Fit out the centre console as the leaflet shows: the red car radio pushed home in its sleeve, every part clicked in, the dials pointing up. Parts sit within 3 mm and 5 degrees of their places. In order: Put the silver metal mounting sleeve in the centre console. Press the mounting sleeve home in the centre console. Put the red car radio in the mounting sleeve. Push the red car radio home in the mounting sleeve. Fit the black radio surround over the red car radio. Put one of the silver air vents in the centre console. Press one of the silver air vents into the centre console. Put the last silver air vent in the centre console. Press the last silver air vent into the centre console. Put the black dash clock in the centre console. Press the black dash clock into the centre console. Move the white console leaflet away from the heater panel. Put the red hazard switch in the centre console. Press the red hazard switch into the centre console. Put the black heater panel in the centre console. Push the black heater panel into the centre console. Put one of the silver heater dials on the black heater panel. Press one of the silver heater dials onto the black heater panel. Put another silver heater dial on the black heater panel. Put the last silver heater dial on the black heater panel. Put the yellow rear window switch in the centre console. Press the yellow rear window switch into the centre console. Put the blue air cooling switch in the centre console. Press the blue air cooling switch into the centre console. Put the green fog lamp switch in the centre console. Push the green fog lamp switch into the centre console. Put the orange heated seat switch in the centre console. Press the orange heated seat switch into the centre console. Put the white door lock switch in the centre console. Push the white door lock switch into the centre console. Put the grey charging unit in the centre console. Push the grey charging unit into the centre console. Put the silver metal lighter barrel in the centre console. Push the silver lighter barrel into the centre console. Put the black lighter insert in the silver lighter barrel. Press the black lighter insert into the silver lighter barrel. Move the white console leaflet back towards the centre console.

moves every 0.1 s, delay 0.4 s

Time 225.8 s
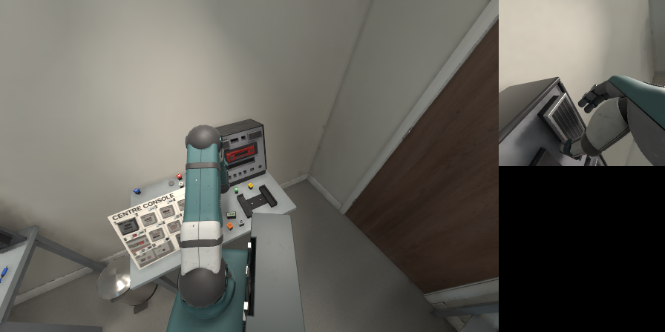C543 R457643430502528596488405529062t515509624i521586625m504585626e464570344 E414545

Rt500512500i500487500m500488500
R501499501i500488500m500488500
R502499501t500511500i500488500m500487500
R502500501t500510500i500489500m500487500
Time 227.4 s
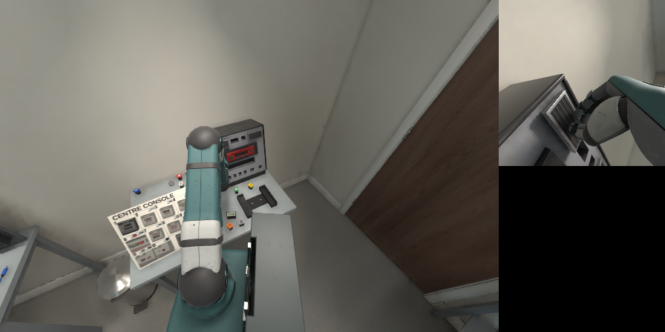C543 R456644434503528596487405529007t516536623i521558624m504559624e464572346 E414545

Ri501510504
R497502505i502512504
Ri502513504
R497502506i502514504
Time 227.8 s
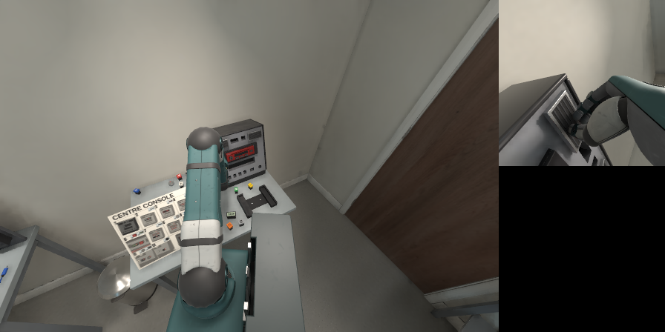C543 R455644436502528596488405528009t515533624i520555623m504561625e463573347 E414545

R497502505t500494500i502522503m500507500
R501500498t500485500i503534502m500515500
R505498490499501500500i503537501m500514500
R511502485496502500500i502530498
R518510481492503500500i499501499
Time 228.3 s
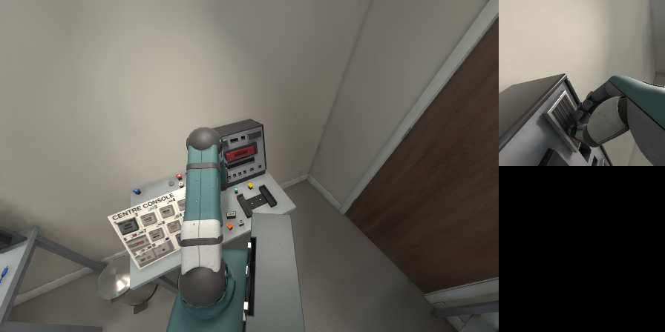C543 R455644436502528596488405528011t515532624i520556624m504561625e463573347 E414545

R522521480487504500500i498487500
R524532479483504501500i498484501
R523539475480504501500
R522543470477504501500
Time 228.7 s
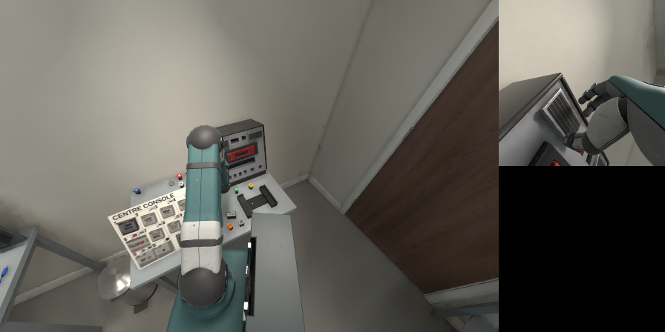C543 R459645430503532595488406532051t515518624i523594624m504576625e465571345 E414545

R517544467476504501500i500498500
R511544465476503501500i500499500
R506541461476502501500
R502538458476501501500
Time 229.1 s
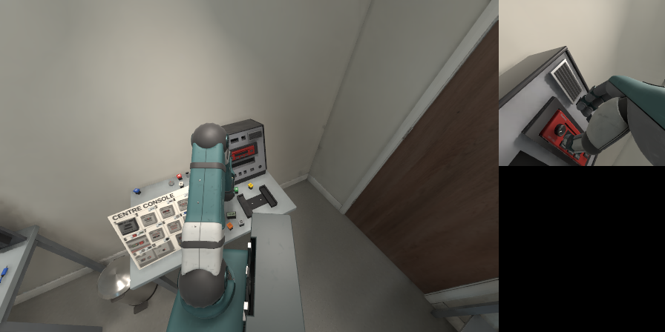C543 R468660420508555583492417556045t515517624i521577625m504576625e469568343 E414545

R498536458476500501500
R495535460475499501500
R493535465473499501500
R492534469473498501500
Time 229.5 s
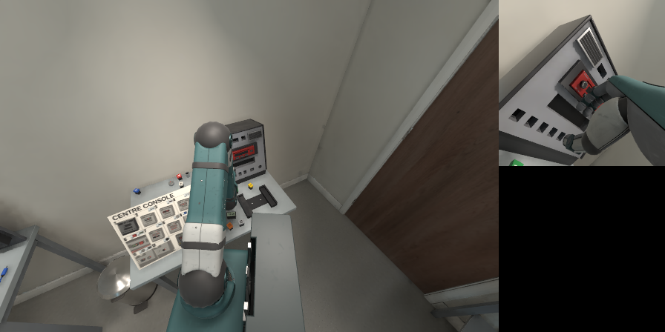C543 R472680403510580559495441581044t515517624i521576625m504576625e472566341 E414545

R493529474476498501500
R495522479481499500500
R497515482486499500500
R498511483489499500500
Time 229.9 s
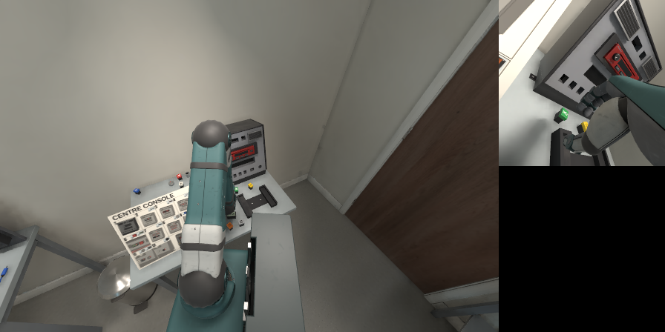C543 R470696386508596526495474596044t515517624i521576625m504576625e471564340 E414545

R498507487492499500500
R499505491495500500500
R499503494497500500500
R500502496498500500500
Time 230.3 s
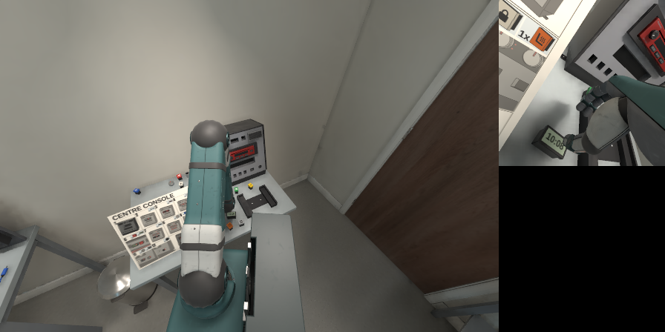C543 R468705376507600501493499600044t515517624i521576625m504576625e470564340 E414545

R500501498
hold
hold
hold
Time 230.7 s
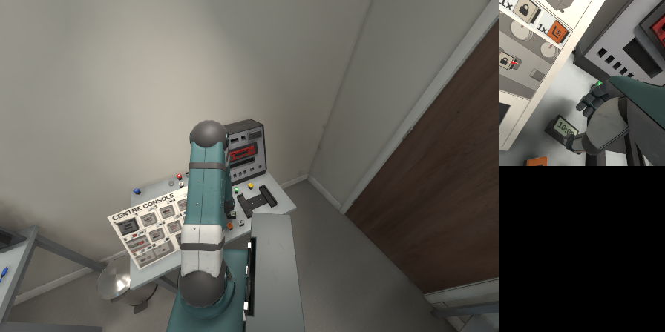C543 R468707372507600494492506600044t515517624i521576625m504576625e470564340 E414545

hold
hold
R501500500
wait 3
R500505500
R501510501
R501513501
R501513500
